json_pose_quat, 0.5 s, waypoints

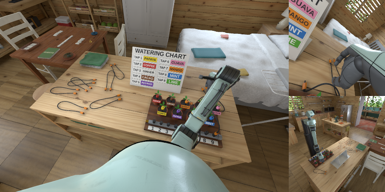R 696 -261 974, 2 -6 -100, 98 -20 3, 21, tips 12 28 148, 27 85 149, 8 52 90, -13 48 79. Base. Camera 102 18 1548, 59 15 -79, 25 -97 0
{"arm": {"position": [0.696, -0.261, 0.974], "rotation": [0.029, 0.773, 0.633, -0.008], "gripper": 0.021, "thumb": [0.012, 0.028, 0.148], "index": [0.027, 0.085, 0.149], "middle": [0.008, 0.052, 0.090], "ring": [-0.013, 0.048, 0.079]}, "base": [0.000, 0.000, 0.000]}

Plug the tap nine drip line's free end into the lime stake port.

{"arm": {"rotation": [0.029, 0.774, 0.633, -0.008], "gripper": 0.067, "thumb": [0.019, -0.005, 0.149], "index": [0.021, 0.118, 0.150]}}
